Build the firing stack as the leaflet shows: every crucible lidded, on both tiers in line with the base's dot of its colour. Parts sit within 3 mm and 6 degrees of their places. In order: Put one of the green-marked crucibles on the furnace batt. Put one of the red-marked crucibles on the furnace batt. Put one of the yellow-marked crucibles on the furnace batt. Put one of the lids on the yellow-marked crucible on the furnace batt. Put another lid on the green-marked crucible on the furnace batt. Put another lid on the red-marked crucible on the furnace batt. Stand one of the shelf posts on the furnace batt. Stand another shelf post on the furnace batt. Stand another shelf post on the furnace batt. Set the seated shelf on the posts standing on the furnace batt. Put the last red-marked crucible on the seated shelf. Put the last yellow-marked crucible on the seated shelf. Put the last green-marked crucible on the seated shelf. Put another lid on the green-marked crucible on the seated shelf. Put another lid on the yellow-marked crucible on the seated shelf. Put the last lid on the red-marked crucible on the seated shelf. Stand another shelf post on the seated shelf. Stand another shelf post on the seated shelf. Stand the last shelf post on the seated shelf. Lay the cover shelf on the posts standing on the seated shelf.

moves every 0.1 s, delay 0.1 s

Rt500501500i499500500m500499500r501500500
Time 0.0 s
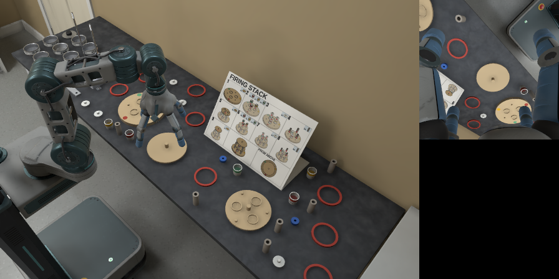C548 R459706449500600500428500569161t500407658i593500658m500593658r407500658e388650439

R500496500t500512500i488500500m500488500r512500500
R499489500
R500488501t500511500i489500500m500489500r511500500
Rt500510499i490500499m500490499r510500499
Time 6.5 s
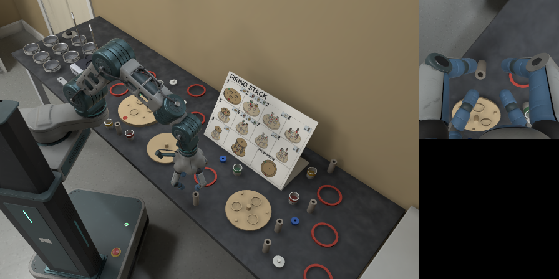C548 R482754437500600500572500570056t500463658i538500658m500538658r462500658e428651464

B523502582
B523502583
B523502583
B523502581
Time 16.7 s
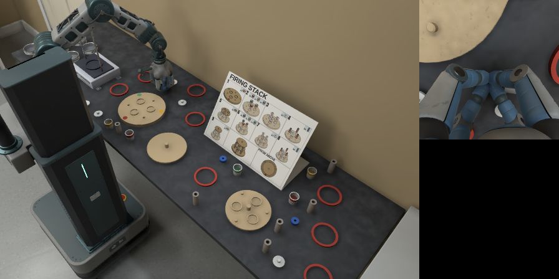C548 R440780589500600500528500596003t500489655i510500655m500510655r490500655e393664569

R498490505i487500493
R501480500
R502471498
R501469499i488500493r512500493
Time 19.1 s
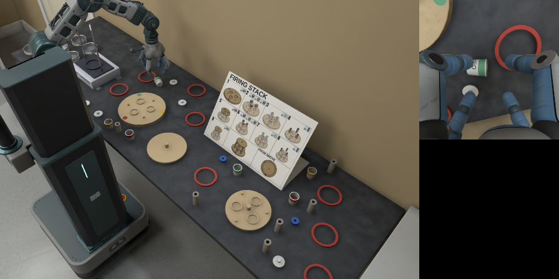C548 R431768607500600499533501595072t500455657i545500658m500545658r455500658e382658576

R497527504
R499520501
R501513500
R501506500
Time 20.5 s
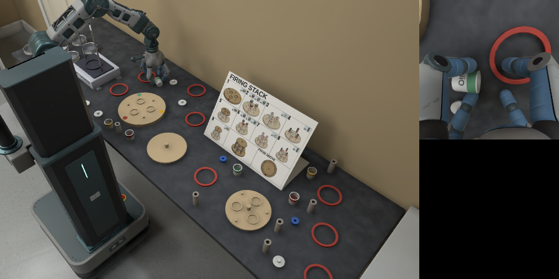C548 R430779608500600500533500595057t500462657i538500658m500538658r462500657e385665580

Rt500505500i495500500m500495500r505500500
Rt500499500i495500500m500495500r500500499
Rt500499500i495500500m500495500r499500500
Ri495500500m500495500
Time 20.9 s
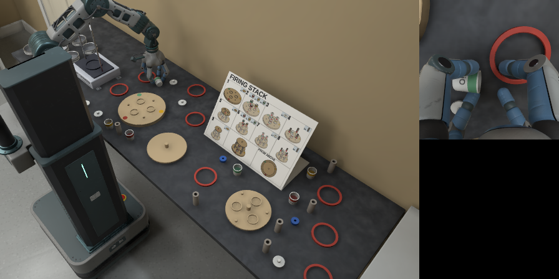C548 R430779608500600500533500595047t500466658i533500658m500532657r464500658e385665580

Ri495500500m500495500
Ri495500500m500495500
Ri495500500m500495500
Ri495500500m500495500r501500500
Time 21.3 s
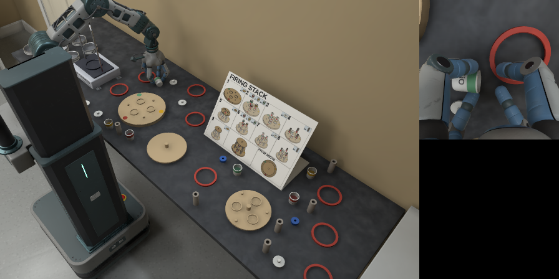C548 R430779608500600500533500595043t500465658i527500658m500527657r463500658e385665580

Ri495500500m500495500
Ri495500500m500495500
Ri495500500m500495500
Ri495500500m500495500
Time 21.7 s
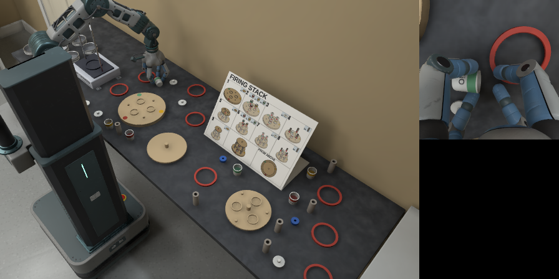C548 R430779608500600500533500595038t500465658i522500658m500521658r464500658e385665580

Ri495500500m500495500
Ri495500500m500495500
Ri494500500m500495500
Ri494500500m500495500
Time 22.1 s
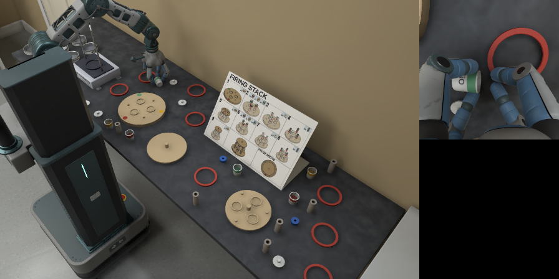C548 R430779608500600500533500595032t500465658i516500658m500516658r464500658e385665580

Ri494500500m500495500
Ri500500499m500495500
Rm500494500
Rt500503499i495500498m500496498r504500499
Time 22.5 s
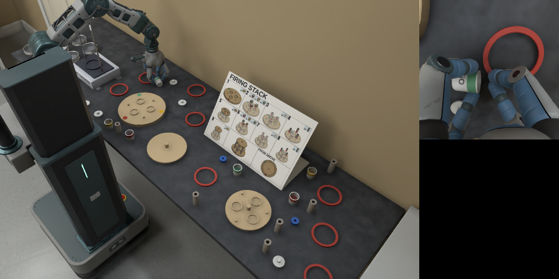C548 R430779608500600500533500595028t500465658i512500658m500511658r464500658e385665580

Rt500504499i493500498m500496497r505500499
hold
hold
Rr504500499
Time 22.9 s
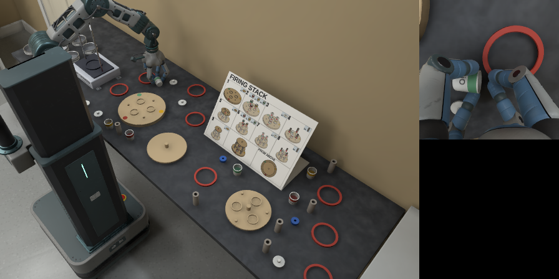C548 R430779608500600500533500595025t500466657i512500658m500510658r465500658e385665580

Ri494500497
hold
hold
hold
R500498500501499500500
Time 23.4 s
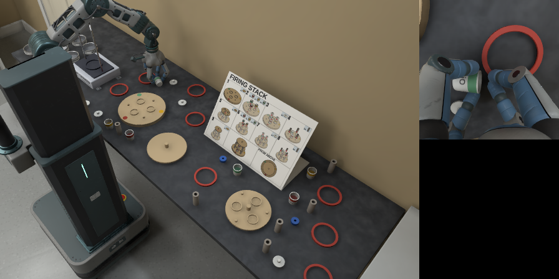C548 R430779608500600500533500595025t500466657i511500658m500510658r465500658e385665580

R500496500
R501495497
R502494495
R503492494
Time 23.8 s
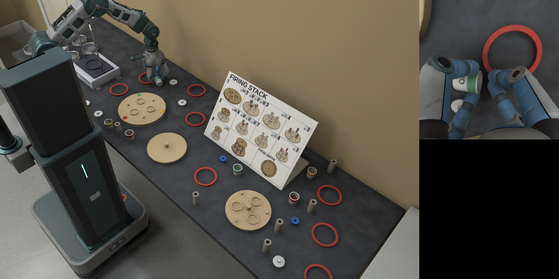C548 R430778608500600500532500595025t500466657i511500658m500510658r465500658e385664579

R503491493
R504492492
R505493492
R504495492
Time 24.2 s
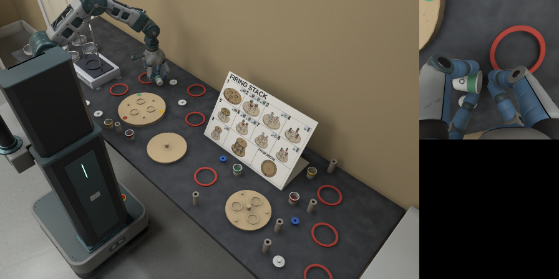C548 R431774605500600501532500595025t500466657i511500658m500510658r465500658e385662577

R503495494
R501492497
R500489500
R499492501
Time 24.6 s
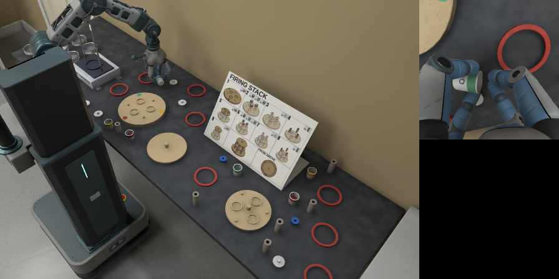C548 R433772603500600501532500595025t500466657i511500658m500510658r465500658e385660575

hold
R500499500
hold
R500499500501500500500
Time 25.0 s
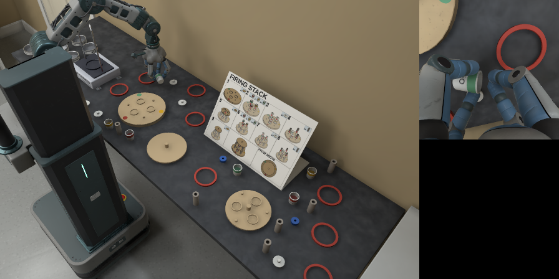C548 R433770603500600500532500595025t500466657i511500658m500510658r465500658e384659575

R500497500506500502500
R500494500511500505500
R500492498514500507500
R500493498515500508500
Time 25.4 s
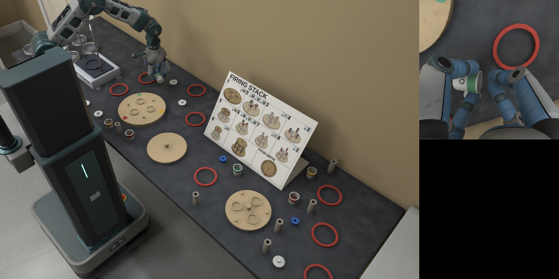C548 R433768603495599511532491594025t500466657i511500658m500510658r465500658e385658571

R500494498516500508500
R499496498516500508500
R498497498516500508500
R499498498516500508500
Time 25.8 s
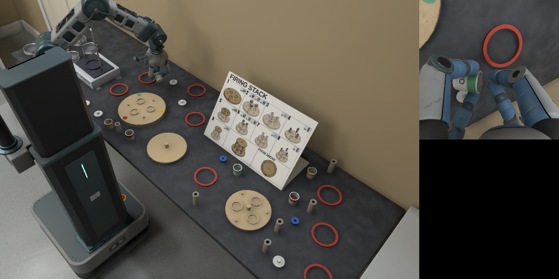C548 R432766603485594532534475591025t500466657i511500658m500510658r465500658e392658562

R500499497516500508500
R500500497515500508500
R500502497515500508500
R500504497516500508500
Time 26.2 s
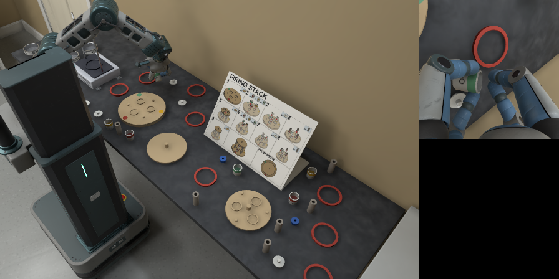C548 R431765603475582551537460584025t500466657i511500658m500510658r465500658e401663552

R500505496516500507500
R499506496516500507500
R499508498516500507500
R500509498515500507500
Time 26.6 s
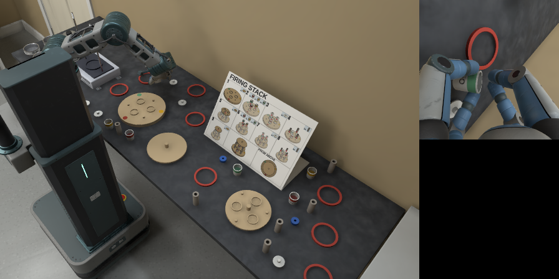C548 R431767602468568566542448575025t500466657i511500658m500510658r465500658e412673543

R500506498509500505500
hold
hold
R499500500501501500500
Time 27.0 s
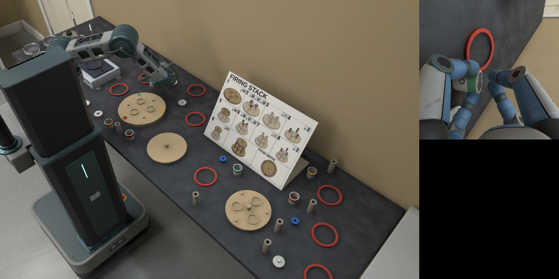C548 R431769602464557574545441567025t500466657i511500658m500510658r465500658e418683537

hold
R500499500500500500500
hold
hold
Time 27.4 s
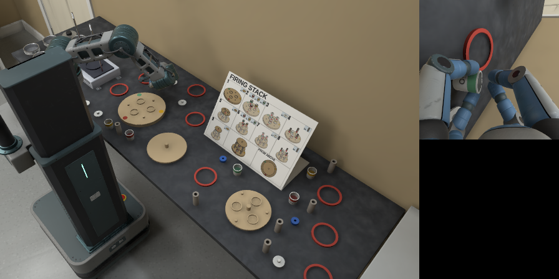C548 R431769602464556575546441567025t500466657i511500658m500510658r465500658e418683537

R501504498501500500500
R501507497502500501500
R501507498
R500505500
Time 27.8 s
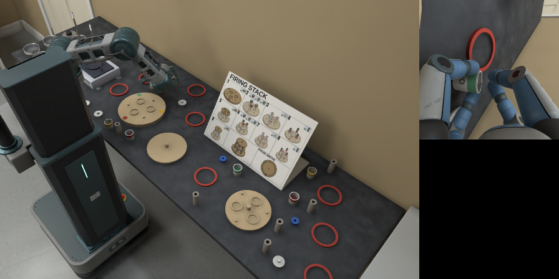C548 R431770601463555575546440566025t500466657i511500658m500510658r465500658e419685536

R500503501
hold
R501501498
R502501497
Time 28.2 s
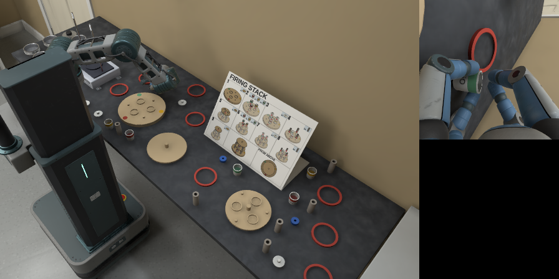C548 R431771601463554575546440566025t500467657i511500658m500510658r465500658e420686536

R503501496
R502501497t500501500r504501499
R501501497
R500501496
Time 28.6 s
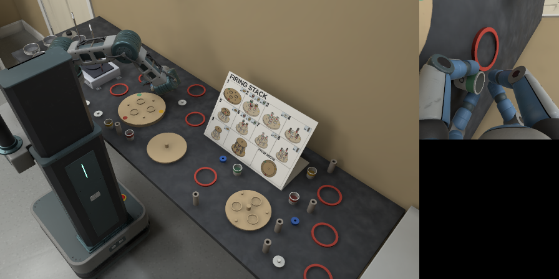C548 R432772600463554575546440566025t500466657i511500658m500510658r465500657e420687535

R501502496
R501501497
R501500498
R500500499
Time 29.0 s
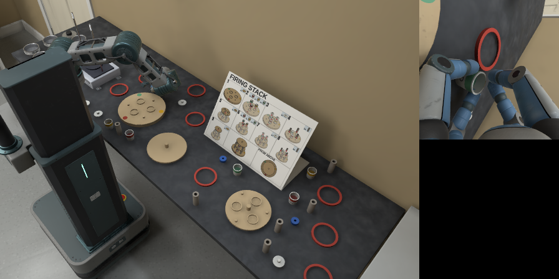C548 R433772598463554575546440566025t500466658i511500658m500510658r466500657e421687534

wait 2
Ri497500499m500498499r502500500
Rt500499500i499500500m500499500r499500500
Rt500498500i502500500m500502500r498500500
Rt500495500i504500500m500504500r496500500
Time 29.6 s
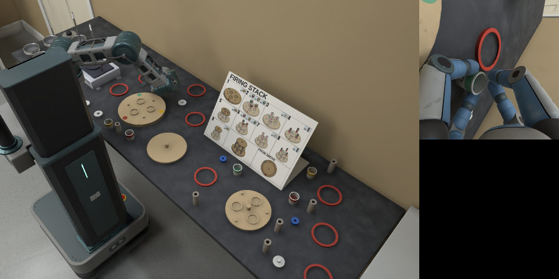C548 R433772598463554575546440566026t500466658i512500659m500510658r465500658e421687534

Rt500489500i515500499m500516500r490500500
Rt500485500i529500499m500530500r484500500
Rt500492500i527500499m500528500r490500500
Rt500500499m500519499r498500499
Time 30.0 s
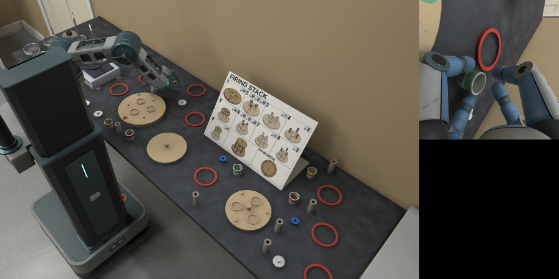C548 R433772598463554575546440566049t500455658i524500658m500523658r457500658e421687534

Rt500506499r506500499
Rt500505500r506500500
hold
hold
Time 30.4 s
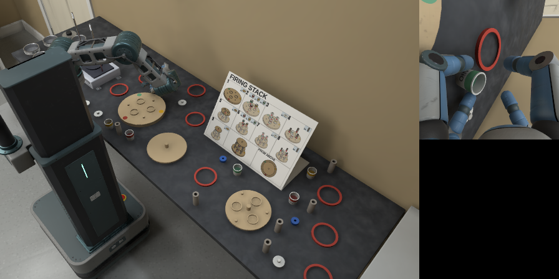C548 R433772598463554575546440566066t500457657i543500658m500542657r456500657e421687534

R500497500
R501491500
R500485501
R500481501
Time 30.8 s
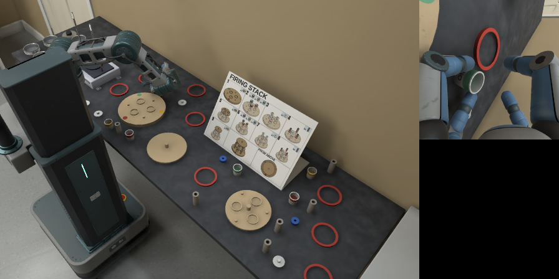C548 R433771598463554575546440566066t500457658i543500658m500542657r457500658e420686534

R500484500497500498500
R500491500491500496500
R499496501486500494500
R499498501485499493500
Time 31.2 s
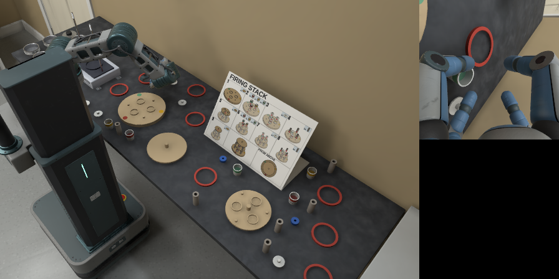C548 R433765598465560572545443569066t500457658i543500658m500542657r458500658e417678536

R500499499485500492500
R501499499484500492500
R500498500484500492500
R499499501484500493500
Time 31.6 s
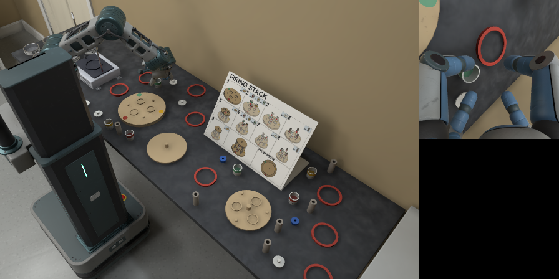C548 R433765598472575560540453579066t500457658i543500658m500542657r458500658e407667545

R500499500484500493500
R500499501484500492500
R500499502484499492500
R499499502484499493500
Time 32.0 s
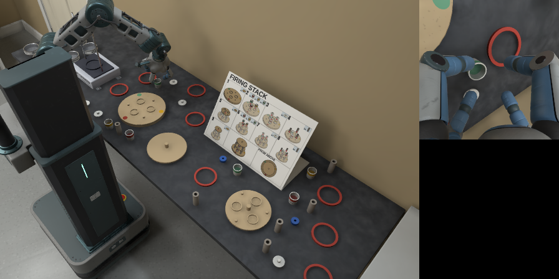C548 R434765597480589541536468588066t500457658i543500658m500542657r458500658e397659554

R500499502484500493500
R500499502484500492500
R500500502484500492500
R500500501484500492500
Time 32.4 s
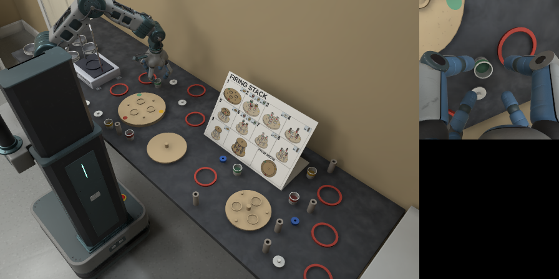C548 R434765597492598517532486594066t500457658i543500658m500542657r458500658e388656564

R500500501487500494500
R500500501493500496500
hold
hold
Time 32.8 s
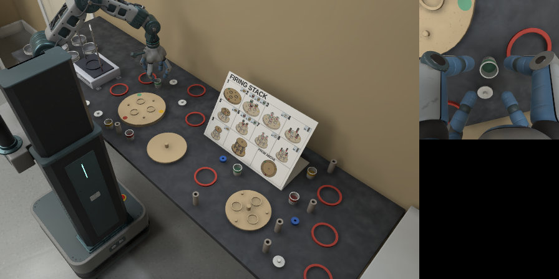C548 R434765597500600500532500595066t500457658i543500658m500542657r458500658e382656571

hold
R499500501500497500500t500505500i495500500m500495500r505500500
R499499500500494500500
R499499500500491500500t500501500i498500500m500499500r501500500
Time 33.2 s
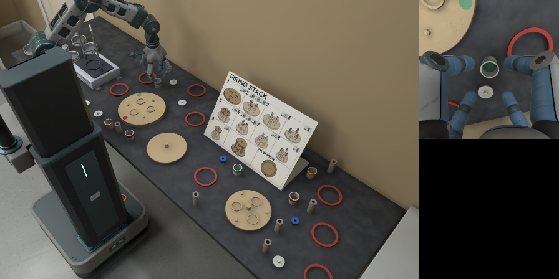C548 R434765597500600500530500595065t500458658i542500658m500542657r458500658e382656571

R500500500500488500500t500506498i490500497m500491497r510500497
R500500500500489500500t500501500i498500500m500499500r501500500
R500500500500492500500i499500500
hold
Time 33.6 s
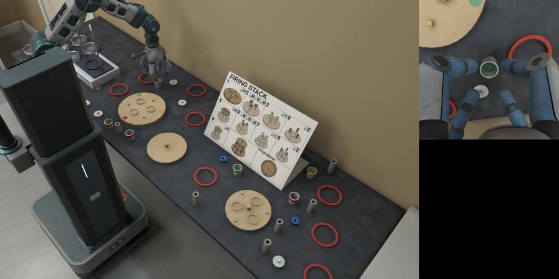C548 R434765597500600500516500599052t500464657i535500656m500535656r465500656e382656571

R500500500
hold
hold
R499506500
R498514499
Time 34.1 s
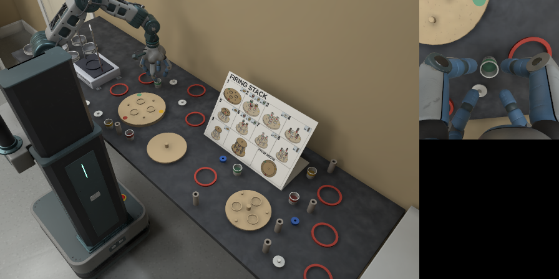C548 R434765597500600500513500599056t500463658i537500657m500537657r463500658e382656571

R498521499
R499525499
R499522500
R499516500
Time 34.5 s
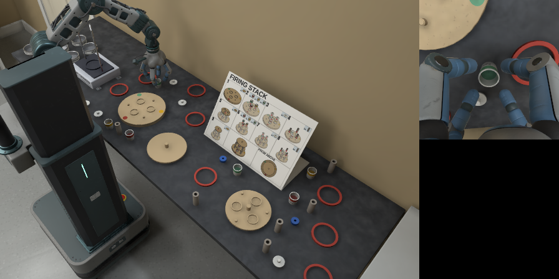C548 R433771597500600500513500599056t500463658i537500657m500537657r463500658e385659573

R499508500
hold
hold
hold
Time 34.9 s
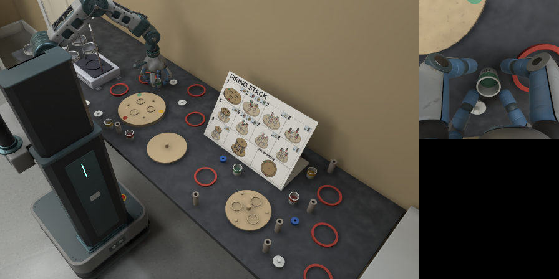C548 R433777597500600500513500599056t500463658i537500657m500537657r463500658e387662573

Rt500505500i496500500m500496500r505500500
hold
Rt500505500m500496500r505500500
Rt500505500i496500500m500496500r505500500
Rt500505500i496500500m500496500r505500500
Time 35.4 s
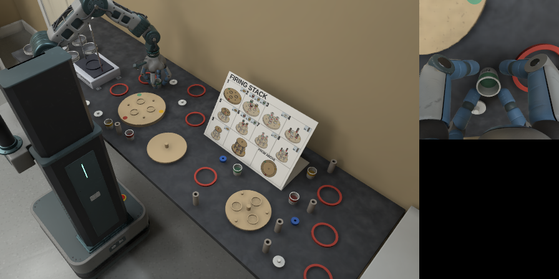C548 R433777597500600500513500599048t500467658i534500657m500534657r467500658e386661573

Rt500505500i496500500m500496500r505500500
Rt500505500i496500500m500496500r505500500
Rt500505500i496500500m500496500r505500500
Rt500505500i496500500m500496500r505500500
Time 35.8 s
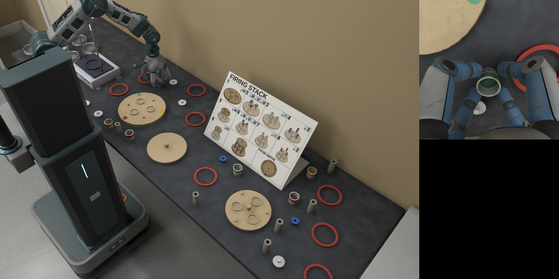C548 R433777597500600500513500599038t500473658i530500657m500530657r472500658e386661573

Rt500505500i496500501m500496501r505500500
R500496500t500501500i496500501m500500501r501500500
R500489500i496500500
R498480496m500500499
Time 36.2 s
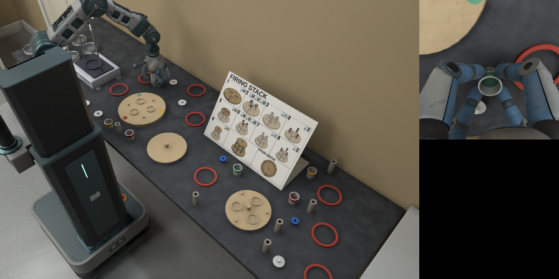C548 R433776597500600500513500599032t500477658i525500658m500528658r475500658e386661573

R495473488500499501500t500506498i495500498m500492497r508500497
R489474477t500509497i491500496m500488495r512500495
R481479465500498500500m500488496r513500495
R476484458t500507497r511500496
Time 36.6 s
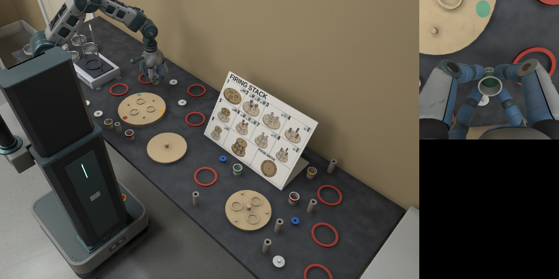C548 R431767592500600500512500599030t500478658i524500658m500527658r476500658e381654569

R475488455499498500500t500508497i491500496m500488496r512500495
R476492456499498501500t500508496i489500495m500487495r513500494
R478496459t500509496i488500495m500486494r514500494
R483501468499499501500
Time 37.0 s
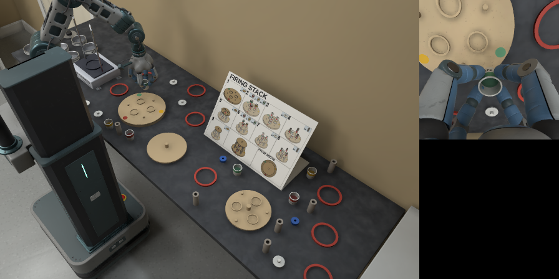C548 R422762576501600500509500600030t500478658i524500657m500526658r476500658e372644560

R490507480t500508497i490500496m500488495r512500495
R496508491t500507497i492500496m499489495r511500495
R499505497t500506497m499490496
Rm499490496r510500496
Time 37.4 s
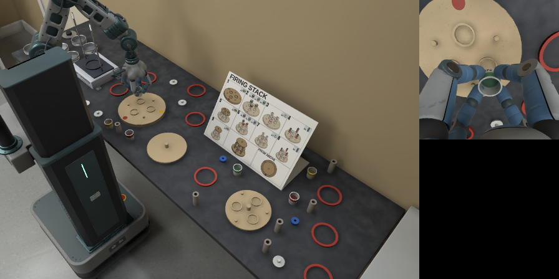C548 R416763564500600500508500600029t500478658i523500657m500526658r476500658e370643556

Ri492500497m499490496
hold
R500503500501500500500
R501510499502500499500
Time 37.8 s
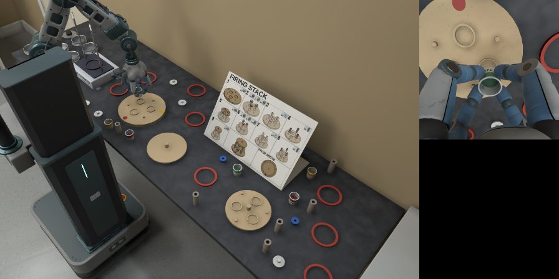C548 R416764564500600500508500600030t500478657i524500657m500526658r476500658e371643556

R502515497502500499500
R502517498
R500515499
R500512500
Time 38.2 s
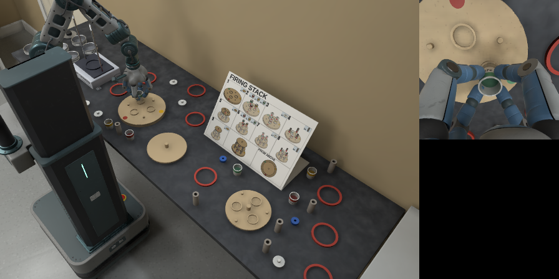C548 R416769563500600502508498600030t500478657i524500657m500526658r476500658e375645555

R500507500
R500503500
hold
Rt500508498i490500496m499488496r512500495
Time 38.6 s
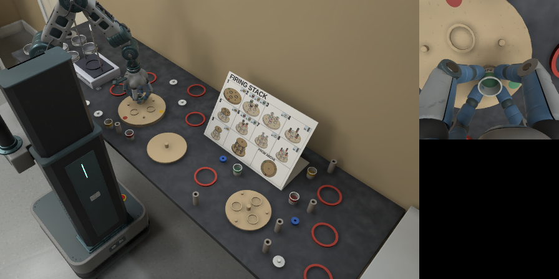C548 R416773563501600502508498600029t500478658i523500657m500526658r477500658e377647555

Rt500509497i489500495m499487495r514500494
R500500500i488500495m499486495
Rt500509496m499486494
Rm499486494
Rm499486494
R500500500m499486494
Rm499486494
Rm499486494
Rm499486494
Rt500506498i492500497m499490497r510500496
Rt500502499i498500499m500497499r503500499
Rt500499500i501500500m500501500r499500500
Rt500497500i503500500m500503500r497500500
Rt500494500i505500500m500505500r495500500
Rt500485499i514500500m500513499r487500499
Rt500488499i510500500m500509499r489500499
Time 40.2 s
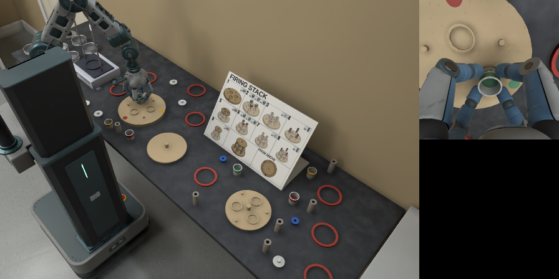C548 R416772563501600502508498600035t500475658i526500657m500529658r474500658e377647555

Rt500493500m500504500r493500500
Rt500499500r498500500
hold
R500498500m500499500
R499491500
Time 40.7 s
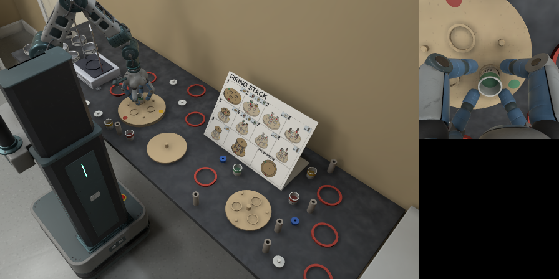C548 R416772563501600502508498600053t500464657i536500657m500536658r464500658e377647555

R499483499
R502476498501499500500
R506473498500497500500
R511476495500494500500
